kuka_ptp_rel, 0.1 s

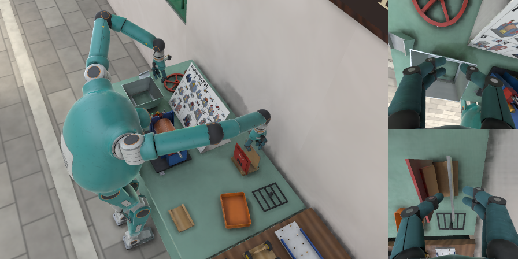R joints 105 43 -118 42 129 -72 12, 638 -294 134, 0 0 -100, 100 -1 0, 36, tips 0 -27 146, 12 26 147, -12 26 147. L joints 120 89 -118 116 -77 66 -37, 403 342 169, 0 0 -100, 19 -98 0, 26, tips 0 22 145, 12 -21 146, -12 -22 147. Torso joints 469. Base. Camera -180 -1081 1581, 32 55 -77, 89 -46 4

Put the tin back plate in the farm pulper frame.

R: PTP_REL {A1 -0.56, A2 -0.38, A3 -0.26, A4 -0.41, A5 0.30, A6 0.47, A7 -0.24}
R: GRIP(36.1)
L: PTP_REL {A1 -0.03, A2 -0.07, A3 0.01, A4 -0.03, A5 0.01, A6 -0.01, A7 0.03}
L: GRIP(26.9)
